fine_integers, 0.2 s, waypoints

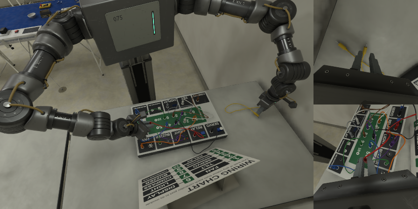R 406 -71 136, -24 64 -73, 94 35 0, 11. L 517 520 57, 0 0 -100, 22 -98 0, 22. Base. Camera 774 -129 831, -55 15 -82, 36 93 -6
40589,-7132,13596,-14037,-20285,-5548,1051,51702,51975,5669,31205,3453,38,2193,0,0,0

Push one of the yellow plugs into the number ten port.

39915,-3718,12982,-14050,-20279,-5547,0,53518,52580,3445,31222,3333,59,2193,8,0,3
